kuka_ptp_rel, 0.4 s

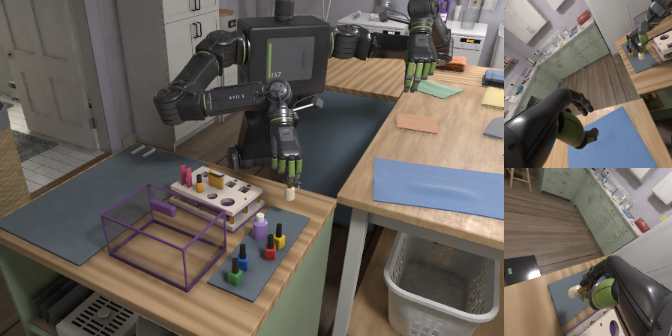R joints 70 39 -71 113 42 -90 72, 509 -135 139, 0 0 -100, 99 -10 0, 5, tips 15 35 125, 24 54 125, 6 57 126, -10 42 57, -22 42 52. L joints 78 68 -41 124 89 -91 29, 400 251 324, 1 0 -100, -91 42 -1, 32, tips 15 -23 124, 24 -70 125, 7 -70 125, -10 -41 66, -21 -39 60. Torso joints 468. Base. Camera 1366 -479 698, -83 23 -50, 26 96 1

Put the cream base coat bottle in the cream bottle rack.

R: PTP_REL {A1 -1.08, A2 10.60, A3 3.45, A4 5.67, A5 3.99, A6 2.50, A7 -3.89}
R: GRIP(0.0)
R: SET_thumb({thumb_x -0.7, thumb_y -1.2, thumb_z 0.9})
L: PTP_REL {A1 -0.37, A2 0.25, A3 -0.06, A4 0.17, A5 -0.14, A6 0.39, A7 -0.07}
SET_torso({t1 2.0})
